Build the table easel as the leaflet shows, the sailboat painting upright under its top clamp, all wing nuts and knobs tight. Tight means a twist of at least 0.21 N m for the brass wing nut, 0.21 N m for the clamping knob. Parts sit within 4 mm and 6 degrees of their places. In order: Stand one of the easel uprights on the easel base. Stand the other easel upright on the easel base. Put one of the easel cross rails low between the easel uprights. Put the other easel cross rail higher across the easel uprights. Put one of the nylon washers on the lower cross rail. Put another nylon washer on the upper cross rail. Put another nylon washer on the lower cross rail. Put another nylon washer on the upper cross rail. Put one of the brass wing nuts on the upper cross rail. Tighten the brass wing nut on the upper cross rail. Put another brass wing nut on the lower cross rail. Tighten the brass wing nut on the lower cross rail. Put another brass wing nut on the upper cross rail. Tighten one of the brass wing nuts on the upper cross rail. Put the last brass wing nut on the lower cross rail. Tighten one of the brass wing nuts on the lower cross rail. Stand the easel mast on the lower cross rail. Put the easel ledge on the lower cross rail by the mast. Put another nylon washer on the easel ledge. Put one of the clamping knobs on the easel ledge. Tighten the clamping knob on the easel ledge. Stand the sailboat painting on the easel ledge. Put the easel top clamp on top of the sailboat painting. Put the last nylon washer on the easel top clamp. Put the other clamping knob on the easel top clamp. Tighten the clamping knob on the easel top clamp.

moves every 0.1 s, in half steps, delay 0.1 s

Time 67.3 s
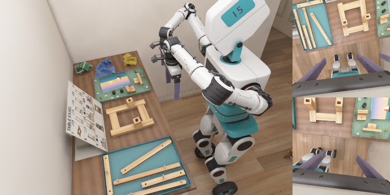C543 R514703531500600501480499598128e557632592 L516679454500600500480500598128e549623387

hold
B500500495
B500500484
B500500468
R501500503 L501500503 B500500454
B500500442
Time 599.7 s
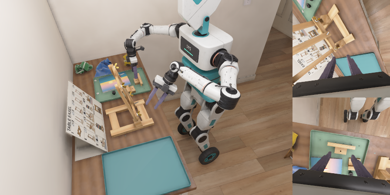C543 R456738571500600499525499403082e484680640 L487710456444581480583554486046e574661415

R500514500 L527522478522474491494e527502491
R502514501 L530522477520470492500
R501514503500502500500 L531520478517468493489
R499516502 L531518480515468492500
R497516501 L531516480515466492495
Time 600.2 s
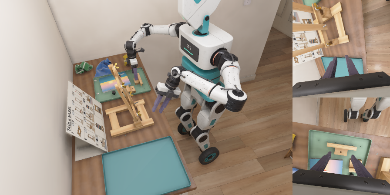C543 R456742571500600499525499403082e484681640 L495715450455588483586548519035e581663413

R499514502 L531516480515466492500
R501512503 L532518480515468492495
R501512503 L531518482515468492500
R499512502 L533518483515466492496
R499512502 L533518483515466492500
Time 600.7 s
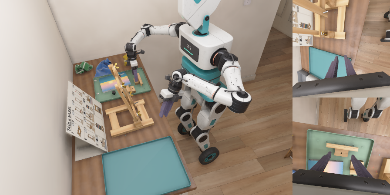C543 R456745571500600499525499403082e485682641 L504720445467593485577536552020e585665412

R501512503 L531516482515468492495
R502510501 L532514480515468492500
R503510499 L532516480513466491495
R503510499501500498500 L532518480513466491500
R500510500 L531520482515468492500
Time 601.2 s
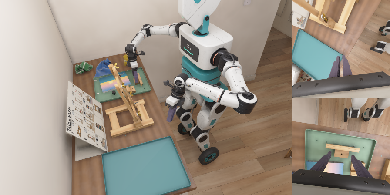C543 R456748572500600499525499403082e485683641 L513725441478597489558522578011e591666411

R500510500 L530518484514466494500
R500508500 L531516487513466493500
R498506499 L535512489510466494500
R498508499 L536510491507464495503
R501508498 L536510491505464494500
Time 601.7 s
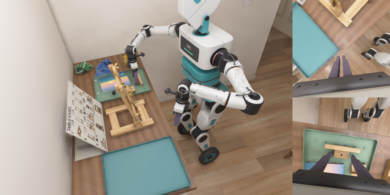C543 R456751571501600499525499403082e485684641 L521729437486599495531509595011e599668411

R502508501 L536508491505464494500
R502510501 L538506492505464494500
R500510500 L538506492504464496496
R500510500 L538506492504464496500
R500508500 L539506493504464493500
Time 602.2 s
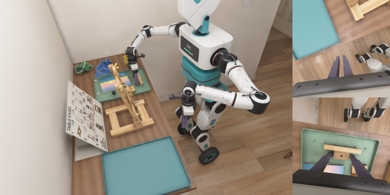C543 R456753571501600499525499403082e485685641 L531731435492600496497504600014e606668411

R500508500 L539506493504464493500
R498508499 L537506494505464494500
R500508500 L533506492504466496500
R500506500 L530506493504470496500
R500504500 L522506496503476495500
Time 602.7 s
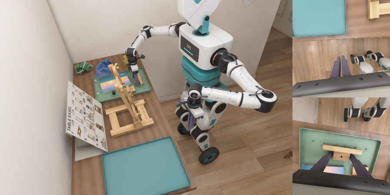C543 R456755571501600499525499403082e486686641 L541732433498600498464501593006e614668413

L515504496502484496500
R500502500
hold
L500500500500500500500
hold
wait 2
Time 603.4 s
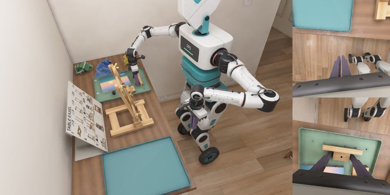C543 R456756571501600499525499403082e486686641 L544733433500600500455500590006e617668414

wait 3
R500500500500500500493
hold
hold
R500500500500500500493
hold
R500500500500500500493
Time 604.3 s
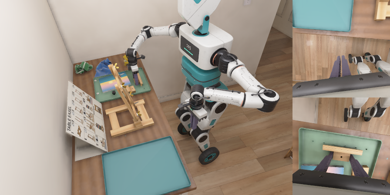C543 R456756571501600499525499403068e486686641 L544733433500600500455500590006e617668414

hold
R500500500500500500493
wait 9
R500492500
R500482500
R502468501
R503458499500502500500
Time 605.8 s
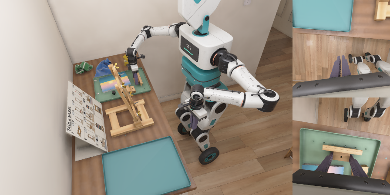C543 R456754571501600499525499403063e485685641 L544733433500600500455500590006e617668414

R503456495500506500500
R505460489500512500500
R506466483499522502500
R507474481499530502500
R510480480499534502500
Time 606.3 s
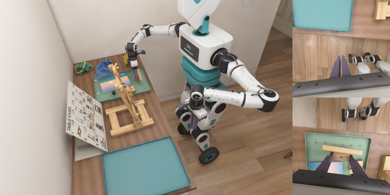C543 R457743569500600499515499401063e484682640 L544733433500600500455500590006e617668414

R511482479499534502500
R512480477498534504500
R513480475496536503500
R514480478497536501500
R514482478497534501500
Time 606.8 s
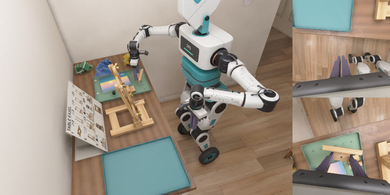C543 R460738564496600497482497402063e482682636 L544733433500600500455500590006e617668414

R514484476496534503500
R513484475496536503500e490494484
R512488472496534503500
R511492470494534504500
R509494469493534505500
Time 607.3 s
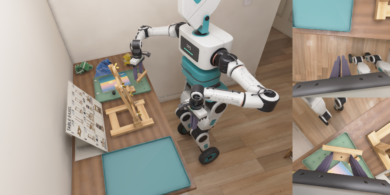C543 R464734557493600496451493413063e480682632 L544733433500600500455500590006e617668414

R507494468492534507500
R507492468492534507500
R509492469491534504500
R508492471491534504500
R511492470492534507500
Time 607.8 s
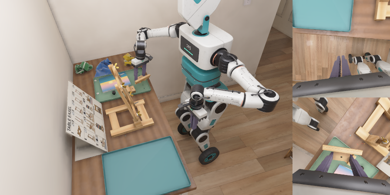C543 R466732549486599492426484434063e478683626 L544733433500600500455500590006e617668414

R509490469492534507500
R509492469493534505500e489496470
R509492469491534504500e488486467
R509490469490534506500e489480470
R508490471490532506500
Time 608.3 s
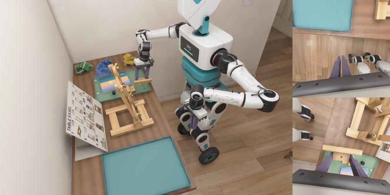C543 R469730540477597491411475463063e475683618 L544733433500600500455500590006e617669414

R507494472489532508500e491486473
R505496471487530509500e492482480
R502494470482528509500
R505496469479526510500
R504500471478526512500
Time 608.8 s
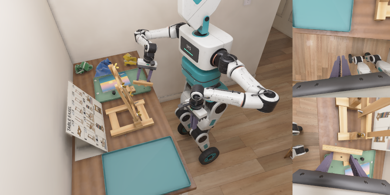C543 R471728532467593487406466494063e473679611 L544733433500600500455500590006e617669414

R502500470478524513500
R500500469479524514500
R500498469479524514500
R500498469478526513500
R500496469478526513500
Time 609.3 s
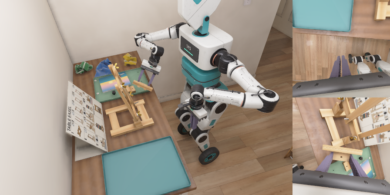C543 R472728524452585479413456524063e473684605 L544733433500600500455500590006e617669414

R501496471478524513500e504512462
R503496472479524514500
R504496471478524513500e508528453
R502496470478524512500 Le500498500
R499494470478524512500e514526451
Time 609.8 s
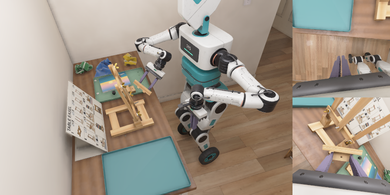C543 R472727515436573475428455553063e474689594 L544733433500600500455500590006e617669414

R499494470478524513500
R500498469477522515500
R497496465474518516500
R498498463472514515500
R497496462470512514500
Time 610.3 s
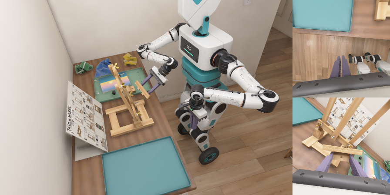C543 R472726507423559476447462576063e478696582 L544733433500600500455500590006e617669414

R497496461470510514500
R497498461470510516500
R499500462470512516500
R500500464470512516500e522516466
R500498464472510515500
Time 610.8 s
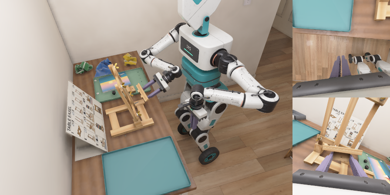C543 R471725496413539472461479590063e483701574 L544733433500600500455500590006e617669414

R498500468476508512500
R494502472479508510500
R488502478483504507500
R484504483489502504500
R482504487495502502500
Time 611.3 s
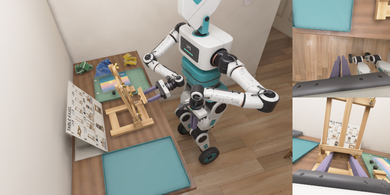C543 R470725488407523472471496595063e488705567 L544733433500600500455500590006e617669414

R486502488496502500500
R490502493
R493502496
hold
hold
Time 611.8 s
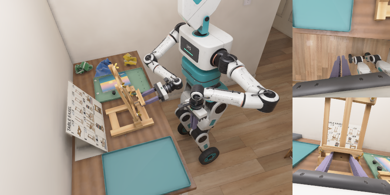C543 R467726485406522473472499596063e489706567 L544733433500600500455500590006e617669414

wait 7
R498500499499500502500
R496500498
R495502497
R493504496
R493504496
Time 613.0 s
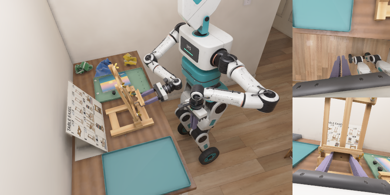C543 R466727485406521472472499596063e489706567 L544733433500600500455500590006e617669414

R492502498
R494500499
R494500499
Re497492501
R498500499
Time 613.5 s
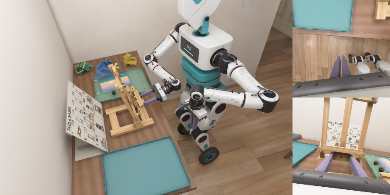C543 R464727484406521473472499596063e489706567 L544733433500600500455500590006e617669414

R498500499
hold
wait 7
R498502499
R495502497
R490502497
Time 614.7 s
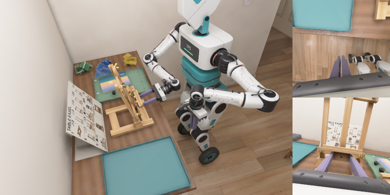C543 R463727484406521472472499596063e488705567 L544733433500600500455500590006e617668414

R486502497
R486502497
R488502496
R491502495
R493502496
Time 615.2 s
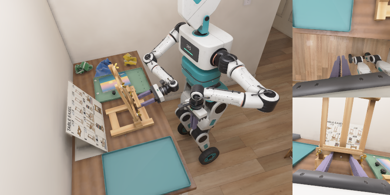C543 R460728483406521473472499596063e488705568 L544733433500600500455500590006e617668414

R495502497
hold
hold
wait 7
R498500499
hold
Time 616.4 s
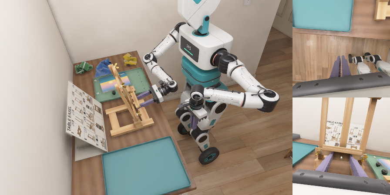C543 R459729482406521472472499596063e488705568 L544733433500600500455500590006e617668414

R498500499
R496498498
R496498500
R497500501
hold
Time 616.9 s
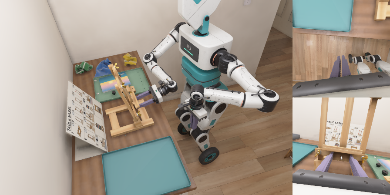C543 R458728482406522473472499596063e488704568 L544733433500600500455500590006e617668414

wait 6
R500500500500500500517
hold
hold
hold
hold
hold
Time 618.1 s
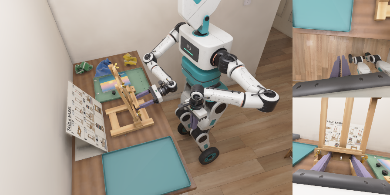C543 R458729482406521473472499596080e488704568 L544733433500600500455500590006e617668414

hold
hold
R506498501
R514496503
R526494506
R534492508e501500494
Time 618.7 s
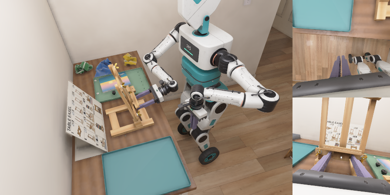C543 R460728483406521472472500596080e488705568 L544733433500600500455500590006e617668414

R537490512501500498500
R534490517504498496500
R526494524513496493500
R516498530519494489500
R507502535523492485500
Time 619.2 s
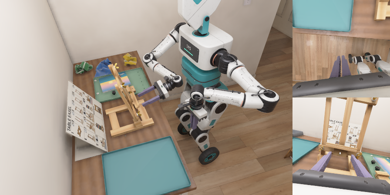C543 R469726488408527471469495595080e488705568 L544733433500600500455500590006e617669414

R501504538527492482500e477478529
R500502540530492481500
R502502541530490481497
R501504543529490479507
R497502546527492478504
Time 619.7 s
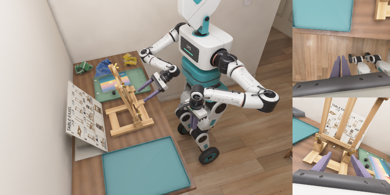C543 R470727499417549473458476587080e482700577 L544733433500600500455500590006e617669414

R493502550522494475500
R488504555516496472504
R485508560514498469500e483480561
R483510565513500466493e479462568
R482508567511502465500e479448572
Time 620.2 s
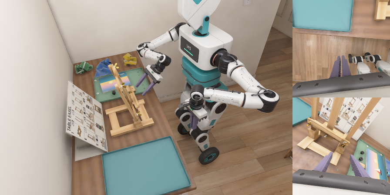C543 R467728514434573480447474580064e477696590 L544733433500600500455500590006e617669414

R481506564509502464493e485444573
R481506560509504464500
R479508559508504466493
R472510560505508471500
R460506561505512476493
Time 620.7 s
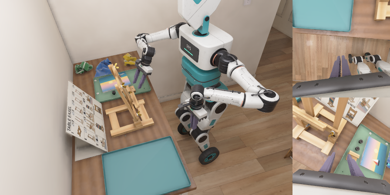C543 R461730530460591489442485580050e474686609 L544733433500600500455500590006e617669414

R453508561504516479500e507488544
R450512560503518481493
R448512559503518481500
R451512558501518480493
R451512556502518483500
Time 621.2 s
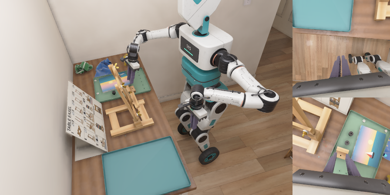C543 R448732547478598496453493588029e476684620 L544733433500600500455500590006e617669414

R451514556502518483497
R451514556503518481500
R451516556502518483500
R451514553502518487500
R450512555501516489500
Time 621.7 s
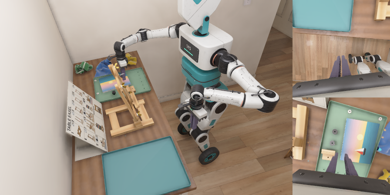C543 R434736562495600500468499595026e477684624 L544733433500600500455500590006e617669414

R449512557501514494500
R450516560501514498500
R450520560502516501500
R448522559502516501500e501492503
R449520557501514503500
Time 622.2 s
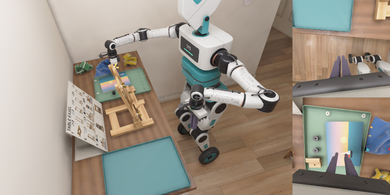C543 R420741577501600501482499598026e477683624 L544733433500600500455500590006e617669414

R449516557501514503500
R453516553500512500500
R456516547500510500500
R465512534501508503500
R478506522501506503500
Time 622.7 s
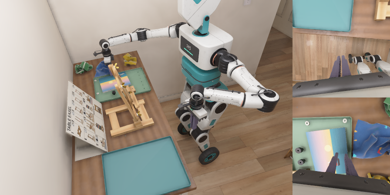C543 R407745591501600500493500600026e476682621 L544733433500600500455500590006e617668414

R488502510
hold
hold
hold
B500500502
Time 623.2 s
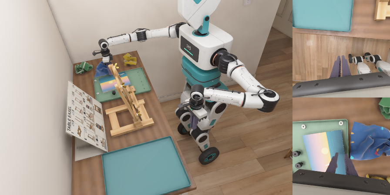C543 R405746593500600500495500600026e475681619 L544733433500600500455500590006e617668414

B507500511
B518500528
R496502494 L499502497 B530501544
B536502554
B536502554
